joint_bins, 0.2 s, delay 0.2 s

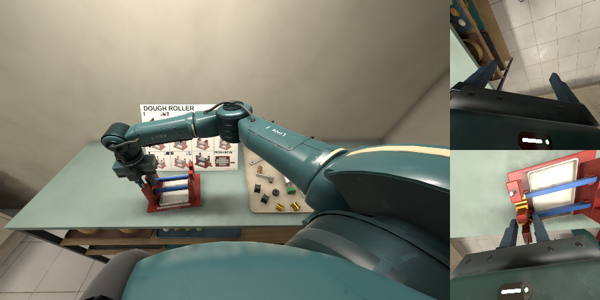R joints 82 3 -94 67 -97 82 88, 506 34 111, 2 0 -100, -39 -92 0, 31. L joints 96 102 -83 129 -83 100 -123, 275 419 253, 0 0 -100, -50 87 0, 110. Torso joints 450. Base. Head -31 43. Camera 100 -43 563, 62 -38 -69, -52 -86 0

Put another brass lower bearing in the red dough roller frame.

135 127 133 126 135 137 127 73 128 128 128 128 128 128 128 255 128 128 128 128 128 128
